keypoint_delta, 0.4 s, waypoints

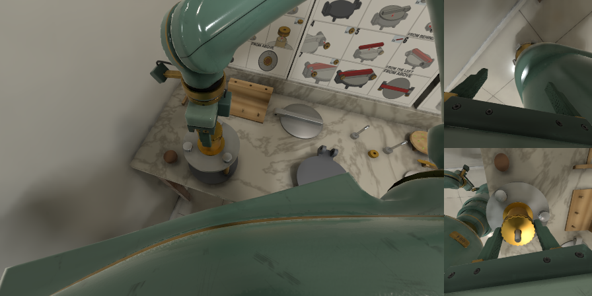R -29 335 211, 0 100 0, 15 0 99, 59. L -240 883 -72, 0 100 0, 97 0 26, 110. Base. Head -15 64. Camera 1351, 0 90 44, 100 0 0

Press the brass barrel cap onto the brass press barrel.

R500504500502500510498500490 L500500501 B500500500 E500500
